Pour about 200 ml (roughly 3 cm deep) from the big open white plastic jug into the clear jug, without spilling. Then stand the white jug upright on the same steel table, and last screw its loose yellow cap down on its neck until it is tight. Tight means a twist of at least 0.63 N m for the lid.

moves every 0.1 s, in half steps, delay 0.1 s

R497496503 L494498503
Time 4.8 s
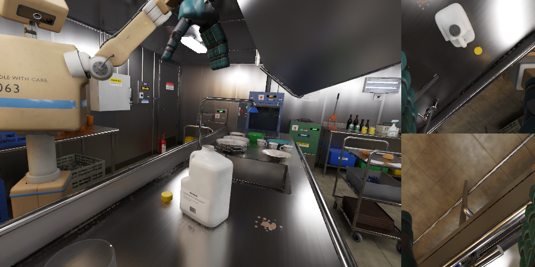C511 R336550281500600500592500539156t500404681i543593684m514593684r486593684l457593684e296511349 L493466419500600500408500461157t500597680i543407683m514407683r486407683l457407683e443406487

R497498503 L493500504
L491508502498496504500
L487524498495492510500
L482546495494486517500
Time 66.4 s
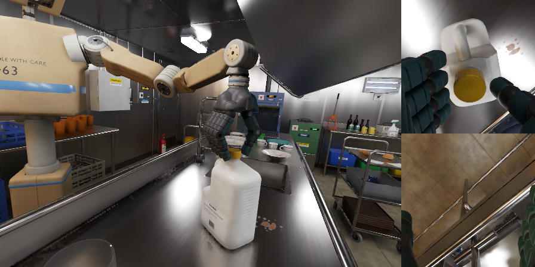C511 R336535281500600500592500539156t500404681i543593684m514593684r486593684l457593684e295496349 L526533390500600500596499529070t500551680i543455683m514455683r486455683l457455683e466483449

L494496503t500506500
hold
hold
L496494504
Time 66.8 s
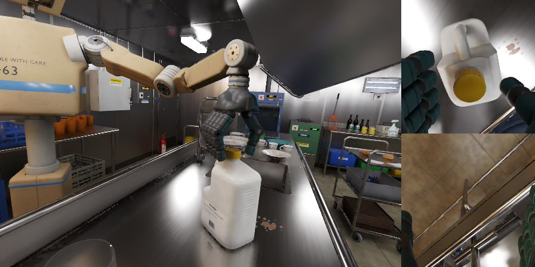C511 R336535281500600500592500539156t500404681i543593684m514593684r486593684l457593684e295496349 L526533390500600500596500529089t500559680i543444683m514444683r486444683l457444683e466483449

L494482505497500497500
L494470505496500496500
L487460509495500491500
L478456515492500488500
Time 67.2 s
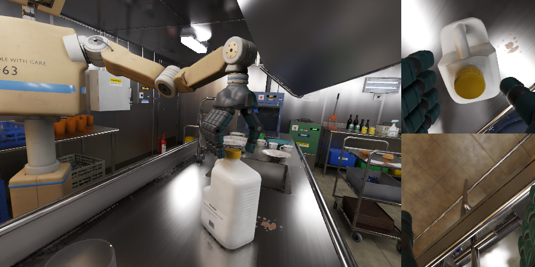C511 R336535281500600500592500539156t500404681i543593684m514593684r486593684l457593684e295496349 L525529391504600498596497529089t500559680i543444683m514444683r486444683l457444683e467483453

L469454523491498487500
L461454528491498487500
L451456532491500487500
L446460536492500488500
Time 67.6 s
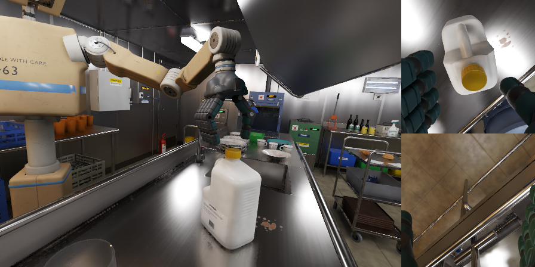C511 R336535281500600500592500539156t500404681i543593684m514593684r486593684l457593684e295496349 L519521395514599492595489530089t500559680i543444683m514444683r486444683l457444683e470482472

L449468533492500491500
L458474525495500494500
L475484515496500498500
hold
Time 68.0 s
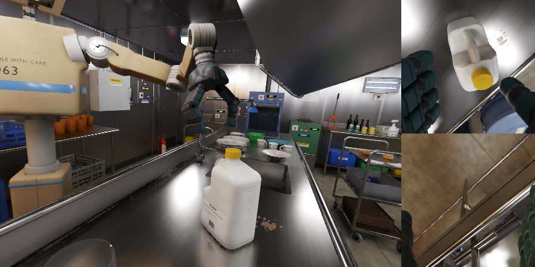C511 R335535281500600500592500539156t500404681i543593684m514593684r486593684l457593684e295496349 L509515400522597488594483531089t500559680i543444683m514444683r486444683l457444683e471475485

hold
hold
hold
hold
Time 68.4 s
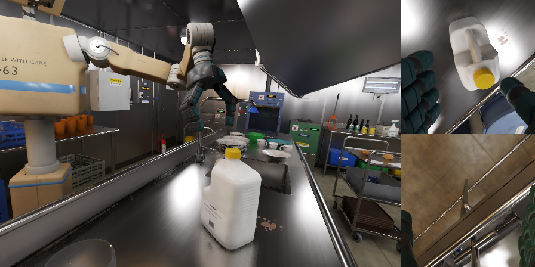C511 R336535281500600500592500539156t500404681i543593684m514593684r486593684l457593684e296496349 L509515400521597487594484531089t500559680i543444683m514444683r486444683l457444683e471475486

L494494505
L493494507
L495494507
hold
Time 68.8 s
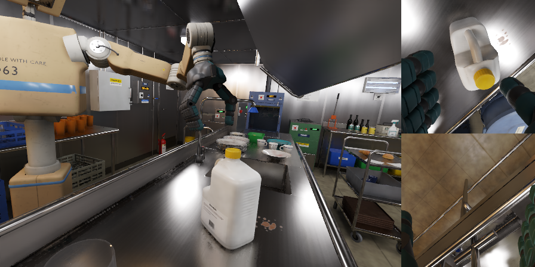C511 R336535281500600500592500539156t500404681i543593684m514593684r486593684l457593684e295496349 L509515401521597487594484531089t500559680i543444683m514444683r486444683l457444683e471474486

hold
hold
hold
hold
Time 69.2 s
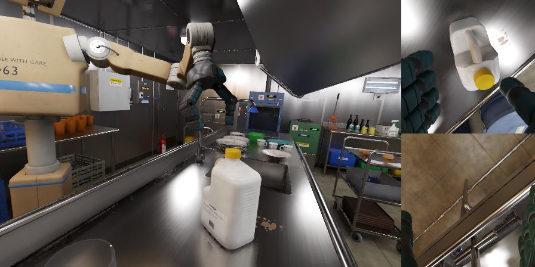C511 R336535281500600500592500539156t500404681i543593684m514593684r486593684l457593684e295496349 L509515401521597487594484531089t500559680i543444683m514444683r486444683l457444683e471474486

hold
hold
hold
hold
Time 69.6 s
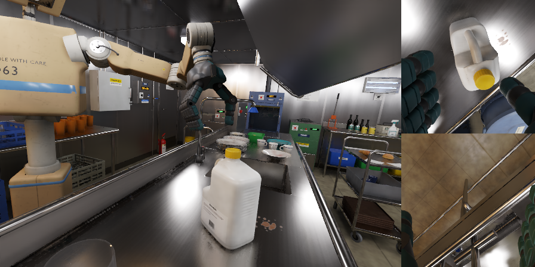C511 R336535281500600500592500539156t500404681i543593684m514593684r486593684l457593684e295496349 L509515401521597487594484531089t500559680i543444683m514444683r486444683l457444683e471474486

hold
hold
hold
hold
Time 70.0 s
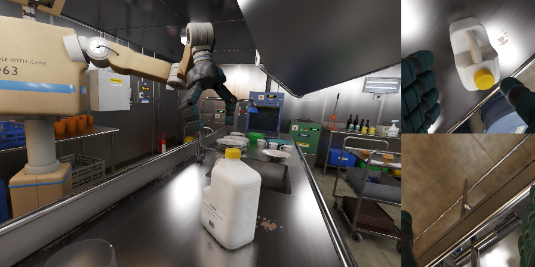C511 R336535281500600500592500539156t500404681i543593684m514593684r486593684l457593684e295496349 L509515401521597487594484531089t500559680i543444683m514444683r486444683l457444683e471474486

hold
hold
hold
hold
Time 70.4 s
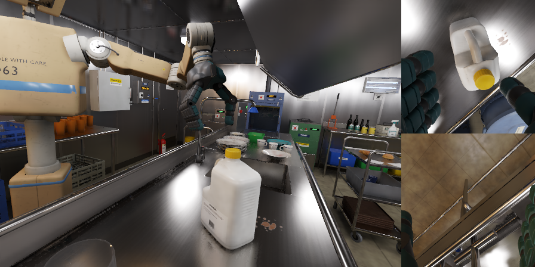C511 R336535281500600500592500539156t500404681i543593684m514593684r486593684l457593684e295496349 L509515401521597487594484531089t500559680i543444683m514444683r486444683l457444683e471474486

done
